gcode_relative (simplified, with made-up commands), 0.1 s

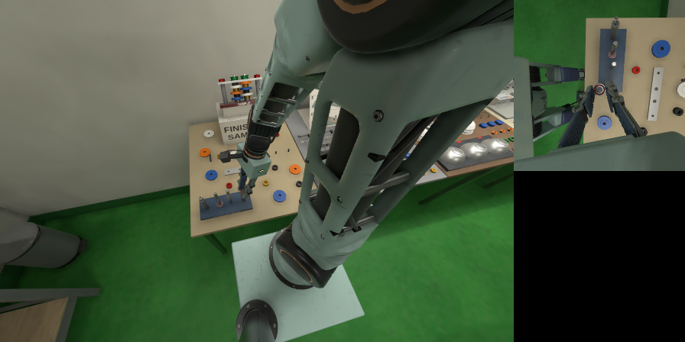R 275 98 164, -8 24 -97, 96 29 -1, 25. Base. Camera -11 119 704, 54 -13 -83, -23 -97 0

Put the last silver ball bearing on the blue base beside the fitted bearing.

G91 G1 X5.7 Y11.6 Z2.2 A0.3 B-0.1 C-4.0 S15.8
